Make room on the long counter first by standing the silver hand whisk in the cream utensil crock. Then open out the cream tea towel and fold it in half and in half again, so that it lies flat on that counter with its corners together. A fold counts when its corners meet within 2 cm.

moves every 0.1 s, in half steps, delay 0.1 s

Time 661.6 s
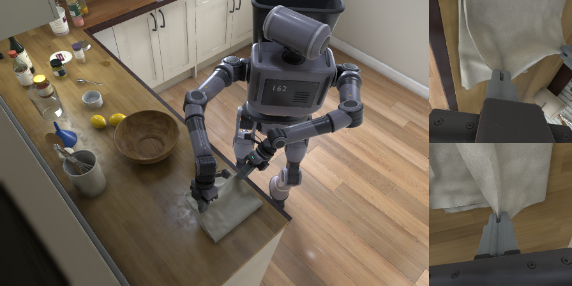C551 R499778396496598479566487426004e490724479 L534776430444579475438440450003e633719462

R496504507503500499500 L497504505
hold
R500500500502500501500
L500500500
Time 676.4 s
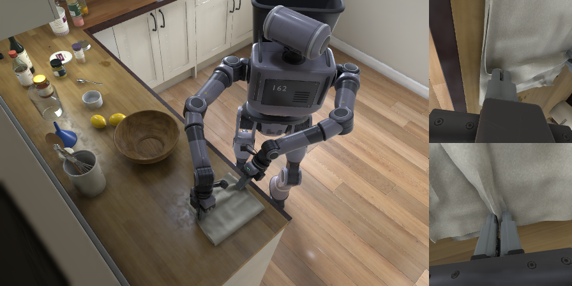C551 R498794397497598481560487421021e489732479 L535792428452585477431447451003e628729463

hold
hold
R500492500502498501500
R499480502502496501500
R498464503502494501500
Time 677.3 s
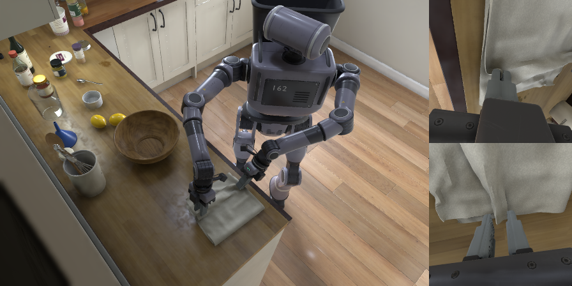C551 R496785399495598479570488429022e485727481 L535792428452584477431447451003e628729463

R481500514486470510506
R483504515484470511500
R483504515484470511508
R483504515484468511500
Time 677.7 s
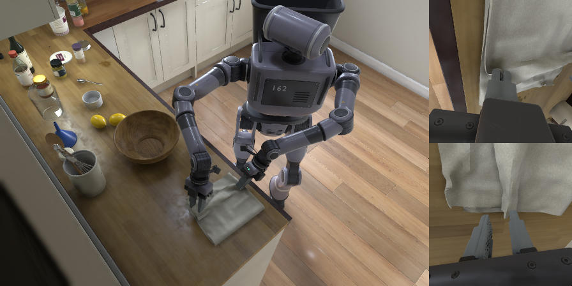C551 R492785401493594468582488445030e478726487 L535792428452585477431447451003e628729463

R483504515485468512500
R485502516483470513500
R485502516483470513504e467498541
R485502516484470511500
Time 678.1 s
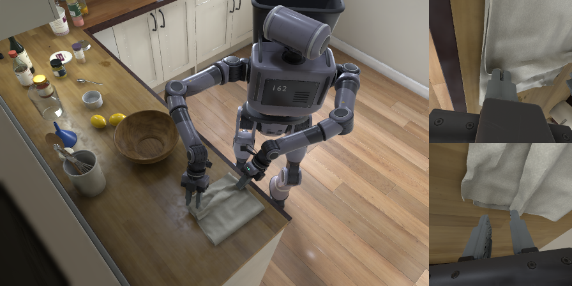C551 R489785404493589454594490467034e470727496 L535792428452585477431447451003e628729463

R486502515486470510500
R487502513486474510500
R491502511487478509500
R493502507492486505500
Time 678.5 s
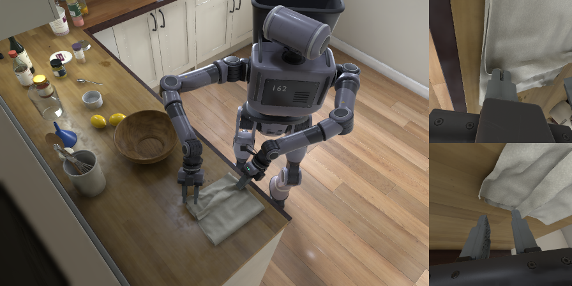C551 R486785407496583444599496487034e464728505 L535792428452585477431447451003e628729463

R495502504496492502500
R498500503499496502500
hold
R500500500
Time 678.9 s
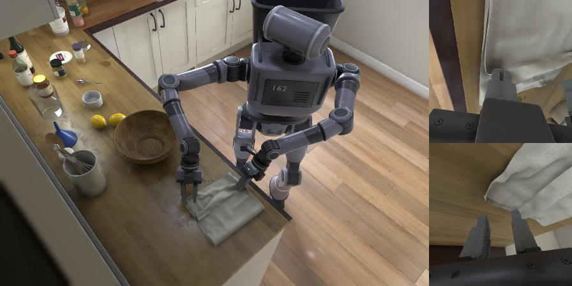C551 R485785408498581441600498493034e462728508 L535792428452585477431447451003e628729463

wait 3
R500500500499502497500
R499500502502504494500
R498500506505508489500
R496500510505514484500
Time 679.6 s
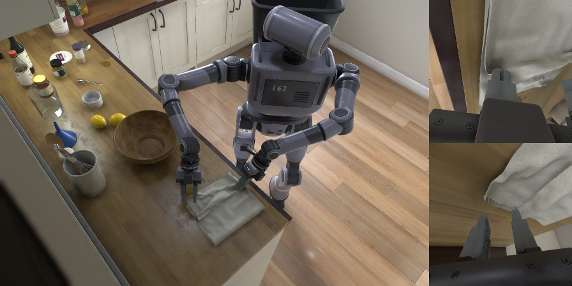C551 R485786408498581442600496492034e462729508 L535792428452585477431447451003e628729463

R494500513508518479500
R495502516509522475497
R496500514510522473500
R496500514510522473500
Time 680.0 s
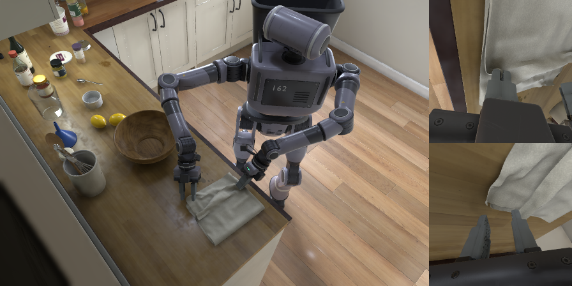C551 R484786411504584446596482479034e461729509 L535792428452585477431447451003e628729463

R495500516511522471500
R495500516511524471500
R496500514510524473497
R498500515510522473495
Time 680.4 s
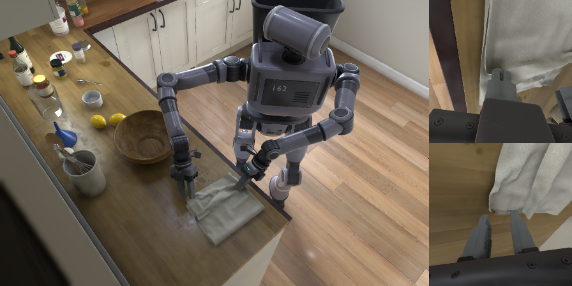C551 R483785414513586451586465462031e460730511 L535792428452585477431447451003e628729463

R495500516510522473500
R495500516510522473500
R496500514510522473500
R497500512510522473500
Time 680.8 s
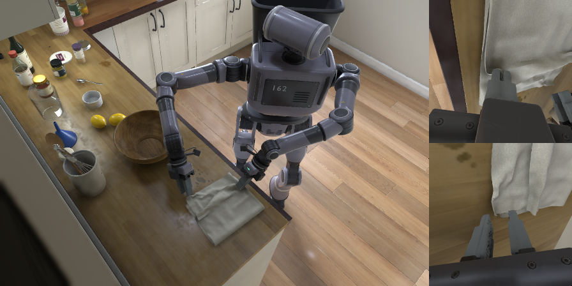C551 R482785417522586455570453446026e459731514 L535792428452585477431447451003e628729463

R499504509508518477500
R502510504506514483497
R505516496505510489500
R507520493
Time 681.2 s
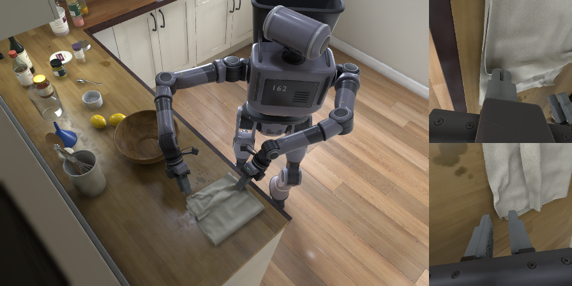C551 R482786419531584456553446434026e458732515 L535792428452585477431447451003e628729463

R509524489499502497500
R509524489
R509522489500500500500
R506516490
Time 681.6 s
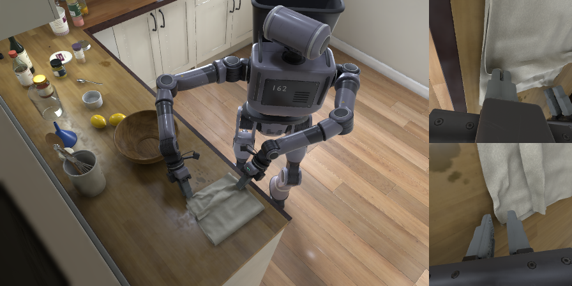C551 R484791417533584456549445433023e459734513 L535792428452585477431447451003e628729463

R504512493
R502508497
hold
hold
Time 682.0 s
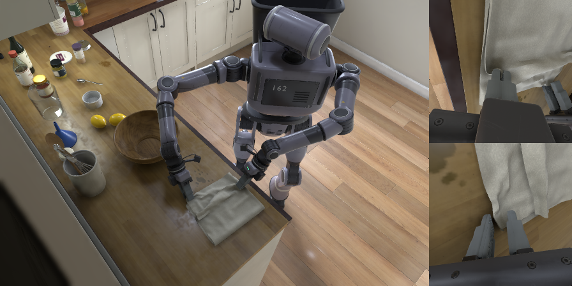C551 R485793416532584456550445433023e460734511 L535792428452584477431447451003e628729463

R502506497500500500493
hold
hold
hold
R500502500500500500493
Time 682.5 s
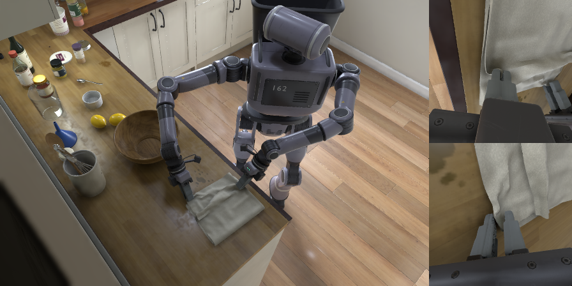C551 R485794416533584456550445432016e460735511 L535792428452585477431447451003e628729463

R502502501
R502500501500500500495
R500498500
hold
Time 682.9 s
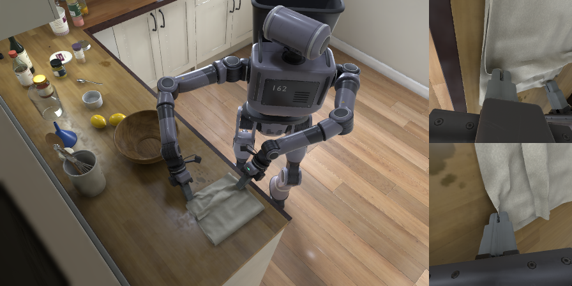C551 R485794416532584456550446432002e460735511 L535792428452585477431447451003e628729463

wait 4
R498500499
Re499492497
hold
hold
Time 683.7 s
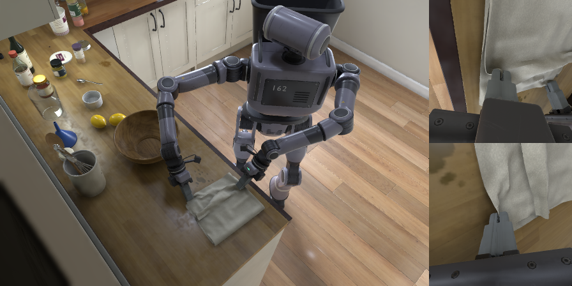C551 R485794416533584456550446432002e460734511 L535792428452585477431447451003e628729463

hold
R499498497
R499496494
R496492491
R494492487
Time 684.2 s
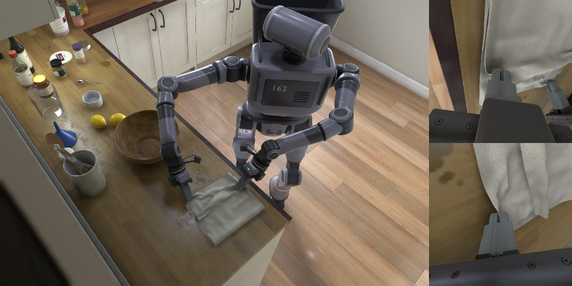C551 R485794415533584456550446432002e461734510 L535792428452585477431447451003e628729463

R494494484
R496498483
R497500486
R498502492
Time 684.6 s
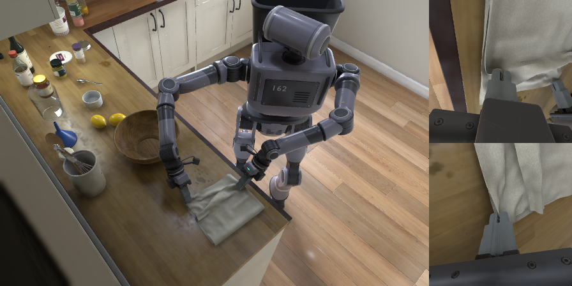C551 R484792412533584456550445432002e462734507 L535792428452585477431447451003e628729463

R498502496
R498500499499500502500
hold
hold
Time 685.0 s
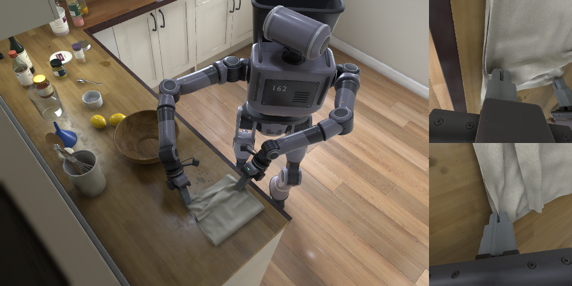C551 R484792411533584456550445433002e463734506 L535792428452585477431447451003e628729463

R500502500500500500513
R499506502
hold
hold
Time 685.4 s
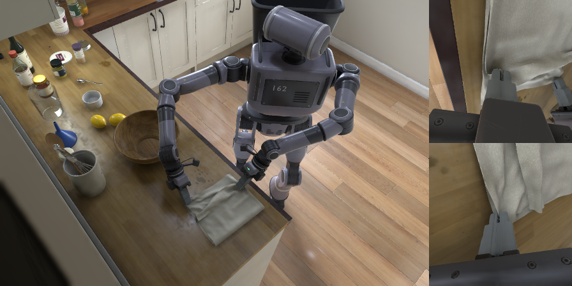C551 R484793411532584456550446433002e462734506 L535792428452585477431447451003e628729463

hold
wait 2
R499496502
R495488504500500500503
R491478511
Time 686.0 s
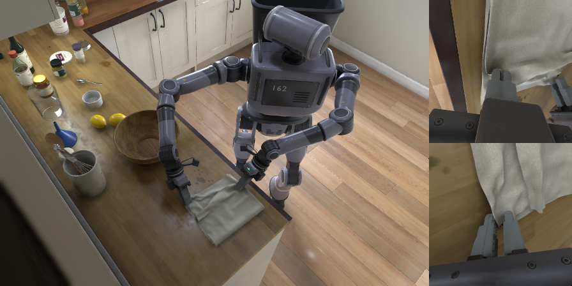C551 R483793411532584456550446433015e462734507 L535792428452585477431447451003e628729463

R491470514500500500506
R497470508503500502500
R506476494506500509503
R521486478513502517500
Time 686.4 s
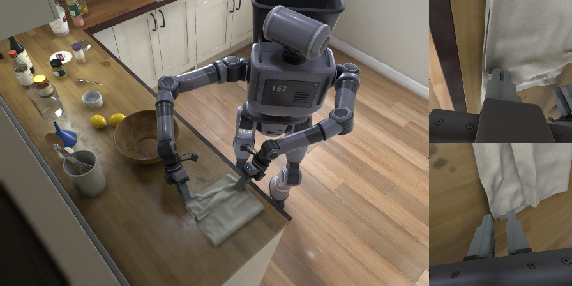C551 R482787413531585457551447432024e461732509 L535792428452585477431447451003e628729463

R532494464517504522504
R538496458517502525500
R539496456516502524503
R538498458516504524500
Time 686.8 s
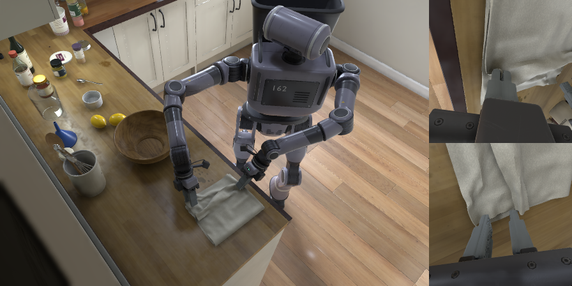C551 R489785406516593467557464426031e469728497 L535792428452585477431447451003e628729463

R536496459516504524500
R530496464512502522500
R524496473510502518503
R515498484507502511500
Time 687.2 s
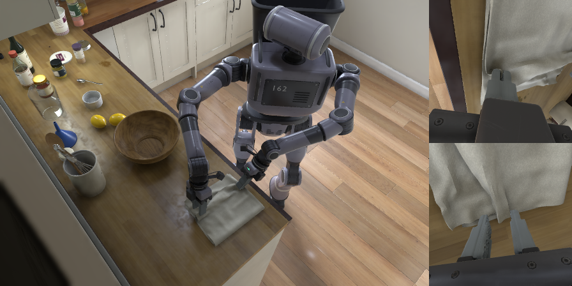C551 R497785398499598478560483421034e486725481 L535792428452585477431447451003e628729463

R509498489503500507500
R503500495
hold
R501500498500500500500
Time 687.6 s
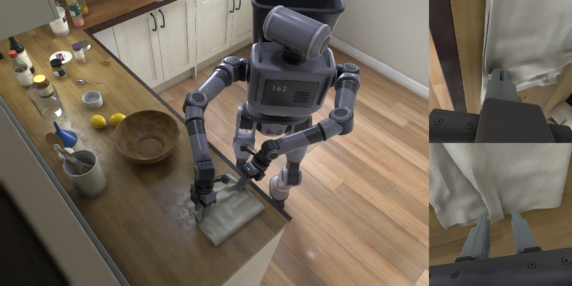C551 R498785396496598480560486421034e490725479 L535792428452585477431447451003e628729463

hold
hold
R495500504503500499500
R491500511503500499493
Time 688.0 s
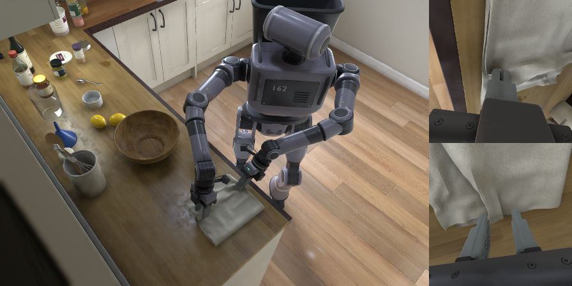C551 R498785396496598481560487421034e490725479 L535792428452585477431447451003e628729463

R484502521506500499500
R476502530508500498484
R467502541513500499500
R460502548514500497490
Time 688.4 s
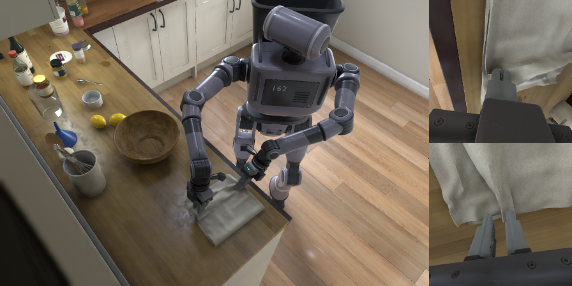C551 R493785402497599486560491420018e485725482 L535792428452584477431447451003e628729463

R457504553517500496500
R457504553517502496497
R460508548514502497500e474494522
R466512542511500498495
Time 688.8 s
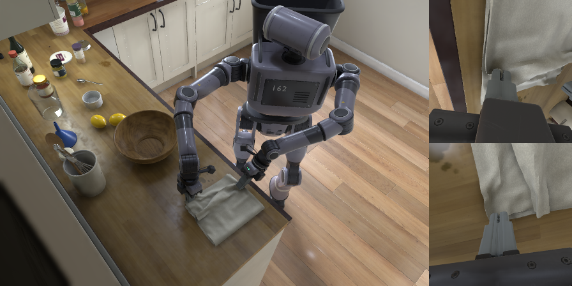C551 R485786412499600496559497420002e480725486 L535792428452585477431447451003e628729463

R476520534
R484526525503500499500
R490522515
R493512507
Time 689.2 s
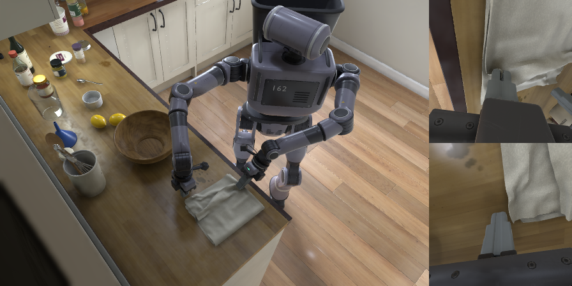C551 R480790418500600499560499420000e475725490 L535792428452585477431447451003e628729463

R496506502
R499502502
hold
hold
R500496496500500500514
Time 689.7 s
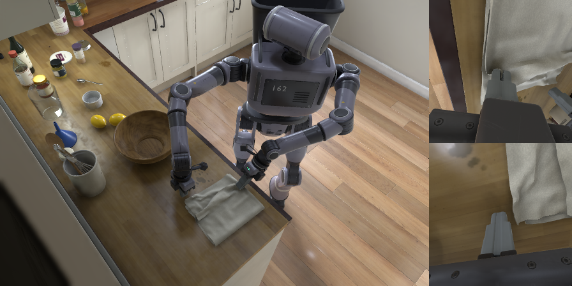C551 R480791419500600499559499420000e474726491 L535792428452585477431447451003e628729463

R502492494500500500524
R505492489
R507496485
R510504485
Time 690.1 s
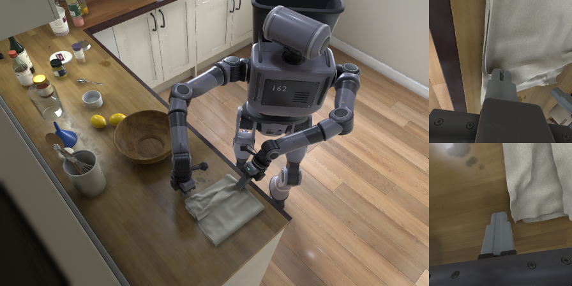C551 R480790418500600499559499420000e475725490 L535792428452585477431447451003e628729463

R509510486
R505516492
R502522497
R500522500
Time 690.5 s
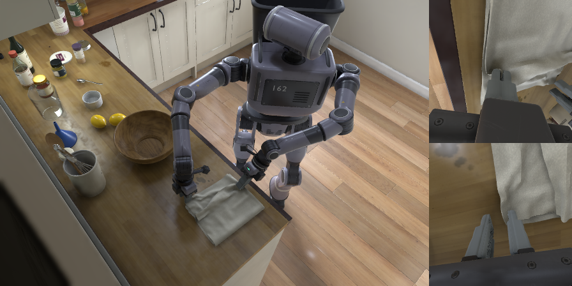C551 R482792415500600500559500420024e478727487 L535792428452585477431447451003e628729463

R500520500
R500514500
R500508500
hold
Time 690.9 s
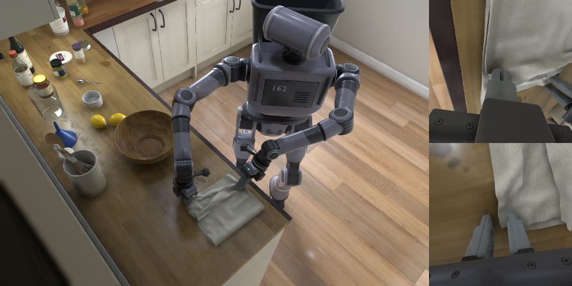C551 R482796415500600500559499420024e478729487 L535792428452585477431447451003e628729463

hold
R500504500502500501494
R500504500502500501488
R501504498
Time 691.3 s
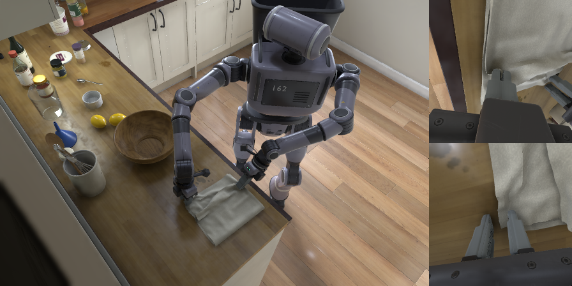C551 R482796415500600500559500420023e479729487 L535792428452584477431447451003e628729463

R502504497500500500496 L500500500
R503504495
R503504495500500500495
R504504493
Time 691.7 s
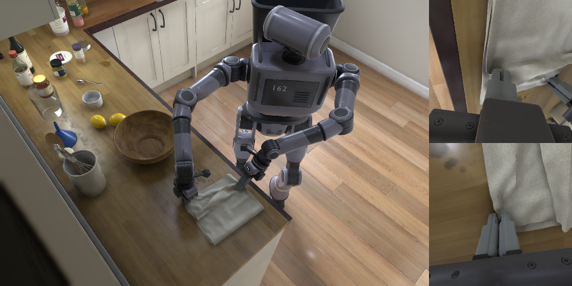C551 R483796414500600500559500420002e479729486 L535792428452584477431447451003e628729463

R504504493
R506504494
R505504496
hold
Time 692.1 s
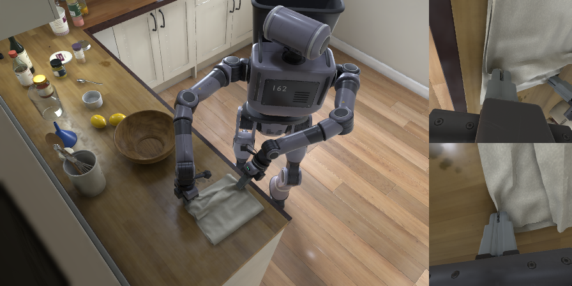C551 R483796413500600500559500419002e481729485 L535792428452584477431447451003e628729463

R501504498
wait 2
R501500498500500500510
R501498498500500500514
R502494497
R503490495
